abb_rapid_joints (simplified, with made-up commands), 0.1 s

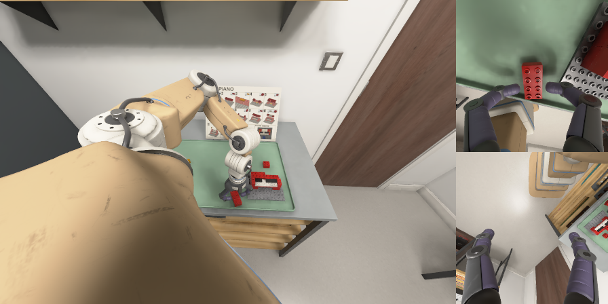R joints 150 27 -103 114 -83 54 85, 282 -200 420, 0 0 -100, 0 100 0, 126, tips 0 -74 146, 0 74 147. L joints 82 51 -118 125 -63 -23 -36, 250 311 23, -1 -1 -100, 96 -27 0, 39, tips 0 29 130, 0 -26 130. Torso joints 565. Base. Head 58 46. Camera 60 69 616, 37 59 -72, 84 -54 0
T_ROB_R: MoveAbsJ [150.0,26.9,-103.3,114.3,-82.5,53.9,84.6], v10, fine, tool0;
T_ROB_R: g_MoveTo 126.1;
T_ROB_R: Set_thumb [0.0,-74.4,146.1];
T_ROB_R: Set_index [0.0,73.6,146.7];
T_ROB_L: MoveAbsJ [82.4,50.9,-118.0,124.7,-63.1,-22.9,-36.1], v10, fine, tool0;
T_ROB_L: g_MoveTo 38.8;
T_ROB_L: Set_thumb [0.0,29.2,130.4];
T_ROB_L: Set_index [0.0,-26.2,129.8];
Set_torso [565.1];
Set_base [0.0,0.0,0.0];
Set_head [57.6,45.8];

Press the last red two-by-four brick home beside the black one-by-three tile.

T_ROB_R: MoveAbsJ [150.3,26.8,-103.4,113.9,-82.8,54.2,84.1], v20, fine, tool0;
T_ROB_L: MoveAbsJ [82.6,50.4,-119.8,123.8,-61.2,-23.3,-37.0], v80, fine, tool0;
T_ROB_L: g_MoveTo 40.1;
T_ROB_L: Set_thumb [0.0,28.5,130.4];
T_ROB_L: Set_index [0.0,-28.5,130.5];
Set_torso [563.1];
